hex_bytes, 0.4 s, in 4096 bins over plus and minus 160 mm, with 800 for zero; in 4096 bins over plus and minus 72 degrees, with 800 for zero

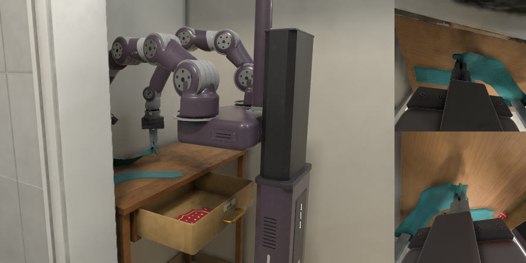R -190 311 1375, 1 100 1, 100 -1 7, 4. L -400 312 1244, 0 100 1, 52 -1 85, 4. Base. Camera 1203, 0 18 98, 100 0 0

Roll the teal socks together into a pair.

5097E66DF800800800FFF6815426DC8047FA827F08800800800
